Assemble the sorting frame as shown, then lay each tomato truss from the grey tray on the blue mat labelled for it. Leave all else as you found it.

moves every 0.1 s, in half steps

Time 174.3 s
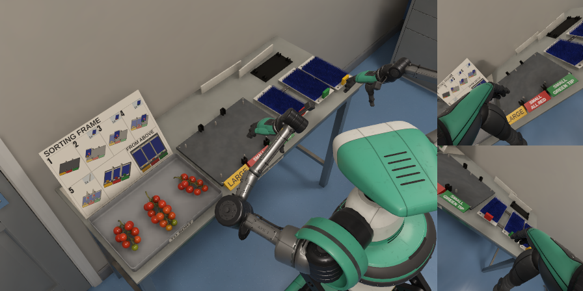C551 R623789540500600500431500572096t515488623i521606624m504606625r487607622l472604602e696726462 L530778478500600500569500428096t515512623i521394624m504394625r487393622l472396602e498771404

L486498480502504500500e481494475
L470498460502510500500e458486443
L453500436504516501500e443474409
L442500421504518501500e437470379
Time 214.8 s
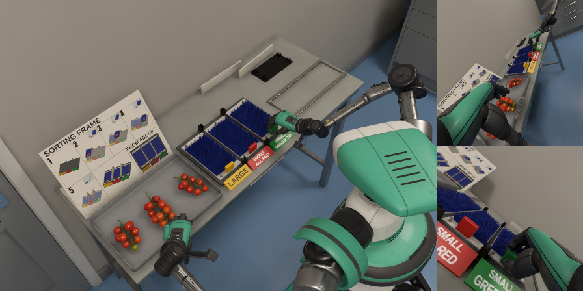C551 R539819526462587532431450553009t515535623i521560625m504558624r487557622l472558610e645742508 L462779386501598517498517402096t515512623i521394624m504394625r487393622l472396602e519747298

R502514498e487500501
hold
R500504498
hold
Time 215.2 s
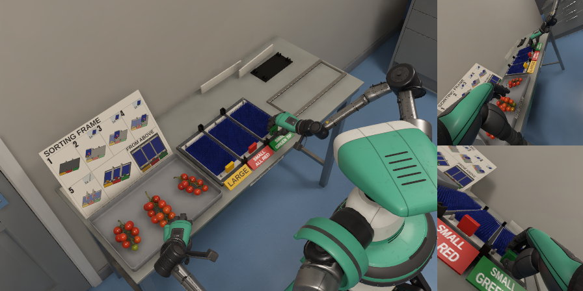C551 R539820526461586532431450553009t515536623i521560625m504559624r487557622l472558610e644742508 L462779386501598517498517402096t515512623i521394624m504394625r487393622l472396602e519747298

hold
R500504498500498498500t499514495i499490496m500495497
Rt499505499i500496499m500498499r500498499
R500504498500500500500t500499500i500501500m500501500r500501500l500501500
Rt500498500m500501500r500501500l500502500
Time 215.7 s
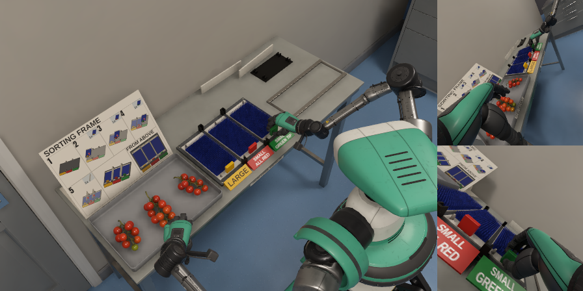C551 R539820526462587532431450552012t516535624i521562626m504560625r487559622l472558610e643741508 L462779386501598517498517402096t515512623i521394624m504394625r487393622l472396602e519747298

Rt500498500i500501500m500502500r500502500l500503500
Rt500497500i500501500m500502500r500502500l500503500
Rt500494500i500505499m500506500r500507500l500507500
Rt500490501i500508500m500510501r500509500l500508500
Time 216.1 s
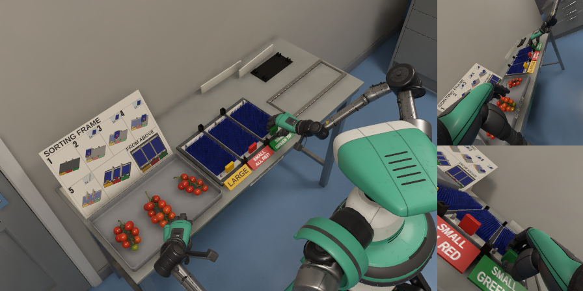C551 R539821525462587532431450552020t515530623i521565625m504564624r487564622l472564610e643742508 L462779386501598517498517402096t515512623i521394624m504394625r487393622l472396602e519747298

Rt500492501i500506500m500511501r500509500l501508500
Rm500505501l500507500
Rt500494501m501500500
Rm500498500
Rt499493501
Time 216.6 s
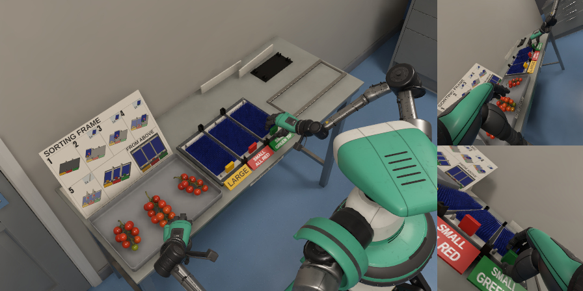C551 R539821526462587532431450552028t515527624i521570625m504570625r487571622l472572610e643742508 L462779386501598517498517402096t515512623i521394624m504394625r487393622l472396602e519747298

R502502500t499492501
R502498500
R504480501t499491501
R504456499
R504428499
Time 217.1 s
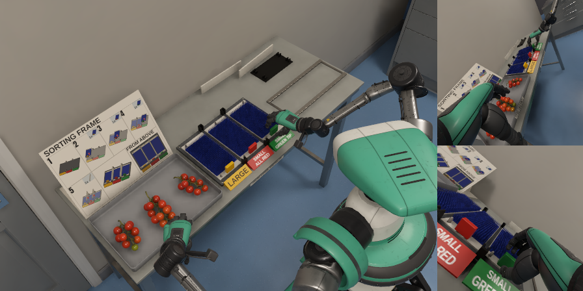C551 R540816526462587532431450552036t514520625i521570625m504570625r487571622l472573610e646739507 L462779386501598517498517402096t515512623i521394624m504394625r487393622l472396602e519747298

R505408495t501502500
R512404482t501504500e541450473
R524410468t501505500e548456468
R535416463e559466464
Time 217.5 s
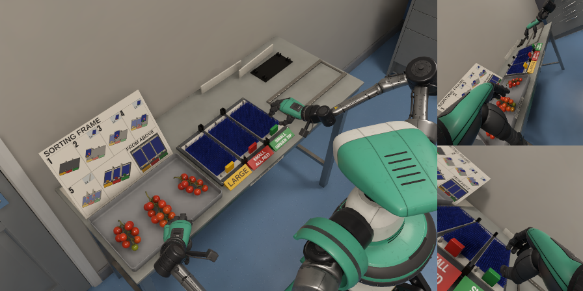C551 R543796522461587532431450552033t515522625i521570625m504570625r487571622l472573610e655730502 L462779386501598517498517402096t515512623i521394624m504394625r487393622l472396602e519747298

R540422462e562474463
R532438466e548482468
R522460476
R510480490
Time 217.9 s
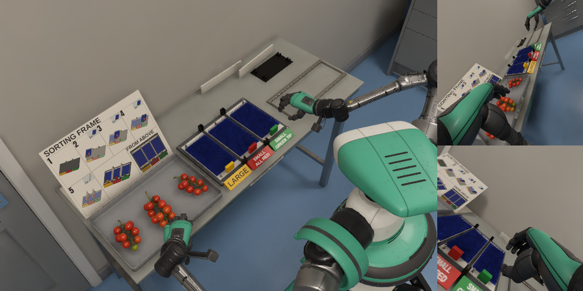C551 R550783515461586532431450552031t515524625i521570625m504570625r487571622l472573610e666726495 L462779386501598517498517402096t515512623i521394624m504394625r487393622l472396602e519748298

hold
hold
hold
hold
R503496507502502500500
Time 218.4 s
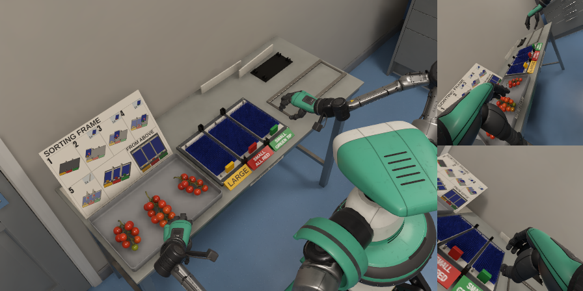C551 R550782515462587532431450552031t515524625i521570625m504570625r487571622l472573610e667726495 L462779386501598517498517402096t515512623i521394624m504394625r487393622l472396602e519747298

R509488525504506501500
R521474550505514503500
R534462574507520506500
R549456591509526504500e541534493
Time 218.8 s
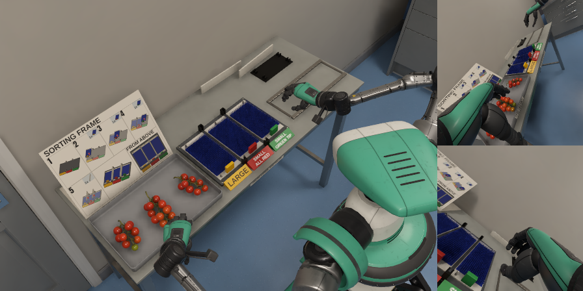C551 R553778523463585537436447556031t515524625i521570625m504570625r487571622l472573610e671728494 L462779386501598517498517402096t515512623i521394624m504394625r487393622l472396602e519747298

R566452607509532504500e543548493
R582454615507536504500e541558493
R594464616502538502500e539562492
R602478612498538502500e530572497
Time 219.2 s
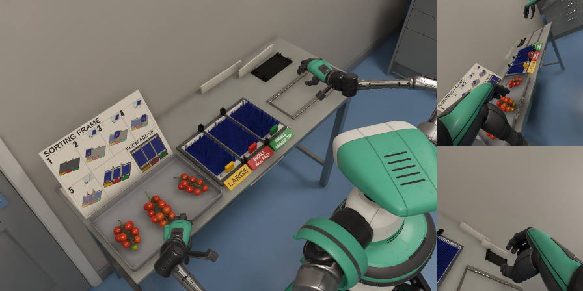C551 R571767551472582550455442568031t515524625i521570625m504570625r487571622l472573610e680741492 L462779386501598517498517402096t515512623i521394624m504394625r487393622l472396602e519748298

R602496603492536500500e520582501
R592518589482530498500e506592510
R572538572477522495500e489594514 Le500500500
R545554555473512494500e473590518
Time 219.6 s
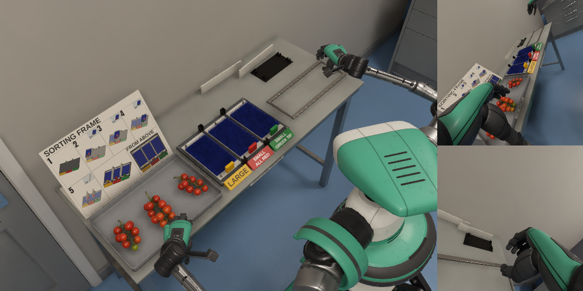C551 R591771570484588545471452583031t515524625i521570625m504570625r487571622l472573610e682760494 L462779386501598517498517402096t515512623i521394624m504394625r487393622l472396602e519747298

R510562535471500493500e455584525
R479564518469490491500e438578529
R450554503470480489500
R427544489474472490500
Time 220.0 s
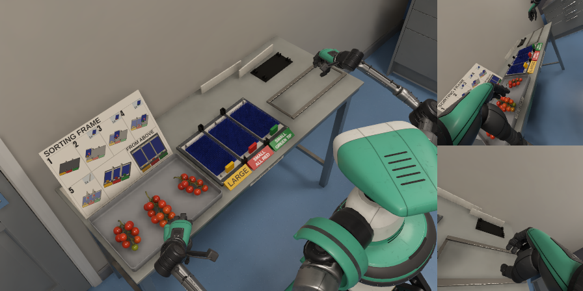C551 R589783574487596525465472589031t515524625i521570625m504570625r487571622l472573610e669777499 L462779386501598517498517402096t515512623i521394624m504394625r487393622l472396602e519748298

R413530478478468489500
R409518469482464488500
R410504465486464489500
R416496462492466492500
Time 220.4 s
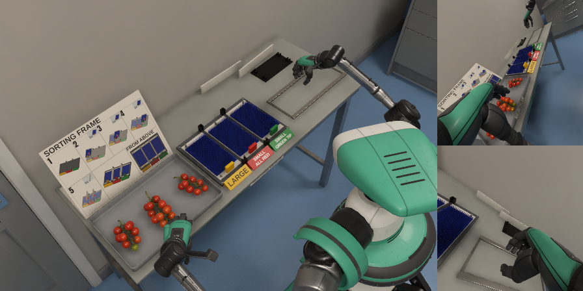C551 R568789567494600505438492578031t515524625i521570625m504570625r487571622l472573610e650781505 L462779386501598517498517402096t515512623i521394624m504394625r487393622l472396602e519748298

R428490465495468493500
R444488469495474493500
R460488477497482495500
R474494486498488498500
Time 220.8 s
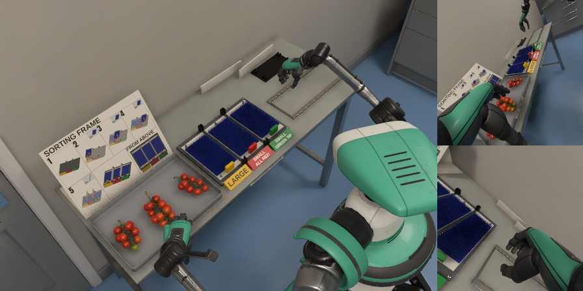C551 R556787561498600501425498566031t515524625i521570625m504570625r487571622l472573610e638780507 L462779386501598517498517402096t515512623i521394624m504394625r487393622l472396602e519748298

R489496493
hold
hold
R502500500
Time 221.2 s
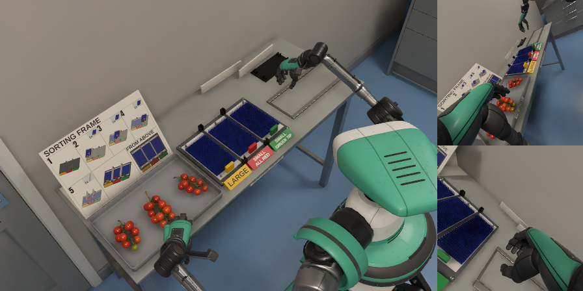C551 R554787559499600501422499563031t515524625i521570625m504570625r487571622l472573610e637780507 L462779386501598517498517402096t515512623i521394624m504394625r487393622l472396602e519748298

hold
hold
B501499500
B504496500
B511491500
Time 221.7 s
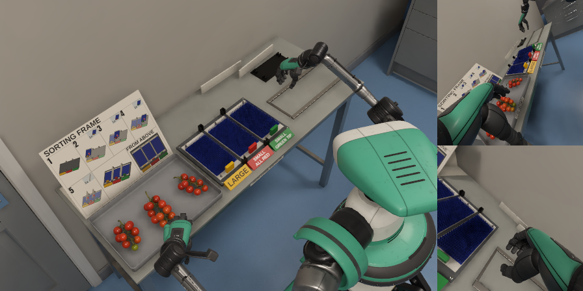C551 R554786560499600501422498563031t515524625i521570625m504570625r487571622l472573610e637780508 L462779386501598518498518402096t515512623i521394624m504394625r487393622l472396602e519748299

B518485500
B524480501
B529475501
B533471501
